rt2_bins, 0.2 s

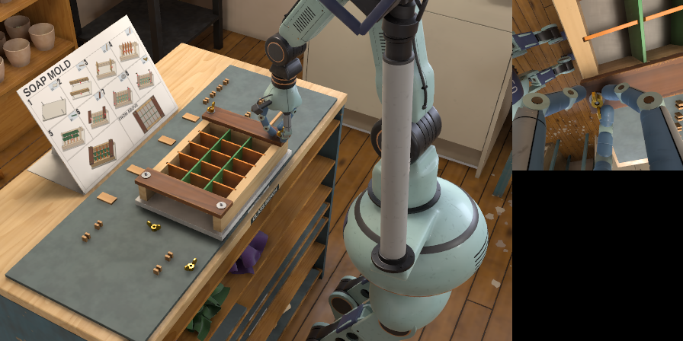R 301 -48 106, 1 0 -100, 69 -72 1, 24, tips 0 -25 146, 18 4 145, -4 16 141. Base. Camera -287 1176 1168, 35 -66 -66, -88 -48 1

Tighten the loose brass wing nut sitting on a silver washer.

0 128 128 128 128 128 128 164 128 129 128 128 131 129 117 129 129 128 128 128
